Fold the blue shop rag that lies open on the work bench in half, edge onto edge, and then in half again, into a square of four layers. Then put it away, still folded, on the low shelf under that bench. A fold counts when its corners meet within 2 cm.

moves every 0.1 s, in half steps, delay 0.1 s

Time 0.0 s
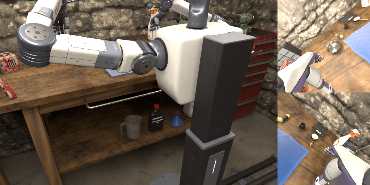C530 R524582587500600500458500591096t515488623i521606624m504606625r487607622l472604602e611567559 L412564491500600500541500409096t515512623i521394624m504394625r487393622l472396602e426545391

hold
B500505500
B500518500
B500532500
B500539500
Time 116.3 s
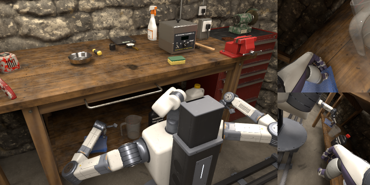C530 R612717514501600501400501509031t515524625i521570626m504569625r487570621l472572609e667675441 L430758534499600508519508402009t515465625i521441625m504441625r487442622l472439609e410727428

Lt500494499i500505500m500505500r500505500l500504500
Lt500494500i500505500m500505500r500505500l500504500
Li500506500m500505500r500505500l500504500
Lt500493500i500507499m500505500r500505500l500505500
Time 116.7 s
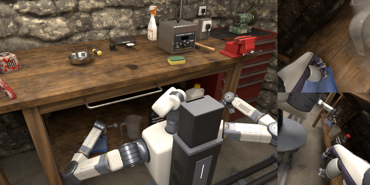C530 R612717514501600501400501509031t515524625i521570626m504569625r487570621l472572609e667675441 L430758534499600508519508402001t515461625i521445626m504446626r487448622l472444609e410727428

Lt500497499i500508498m500506500l500505500
Lt501493498m500504499
L500500500t502483495i499511496m500506497
L501494502502500501500t502474492i498514495m500507496
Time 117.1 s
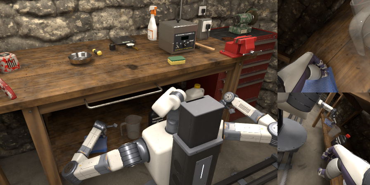C530 R612717514501600501400501508031t515524625i521570626m504569625r487570621l472572609e667675441 L430758534499600508519508402000t514462626i522448626m504449627r487453622l472450609e410727428

L501488504t503470489i497516493m501509495
L500486506
L499490511
L498494515
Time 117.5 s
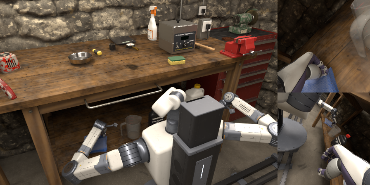C530 R612717514501600501400501508031t515524625i521570626m504569625r487570621l472572609e667675441 L430756535498600509519510402000t512459626i522454624m504448627r487453622l472451609e410727429

L498498517
L500502516
L500504515
hold
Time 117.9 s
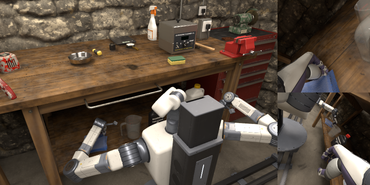C530 R612717514501600501400501508031t515524625i521570626m504569625r487570621l472572609e667675441 L430756538498600509519509402000t512459626i522454624m504448627r487453622l472451609e411727432

L501500504
hold
hold
hold
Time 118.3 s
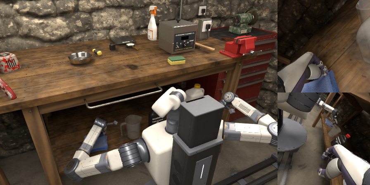C530 R612717514501600501400501508031t515524625i521570626m504569625r487570621l472572609e667675441 L430756539498600509519509402000t512459626i522454624m504448627r487453622l472451609e411728433

L499502502499502498500i498509496
L499504504498502499500t504483494i499503499m500503497r500495500l499496501
L497502505t503501498i501491502m500492499r499488501l499490501
L498500507t503513499i501481501m500491498r499481500l500483501
L498498509t503517499i500480502m501488499r500485500l501484500
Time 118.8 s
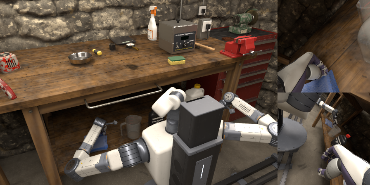C530 R612717514501600501400501509031t515524625i521570626m504569625r487570621l472572609e667675441 L430757540499600508518508402000t512459625i521453624m504445626r487448622l471446610e411728434

L500500508t504516499i498482499m500490500r501490499l501491499
L498500509t501507500i499492499m500494501l501495499
L498500509t500501500i500498499m500498500
L498500509
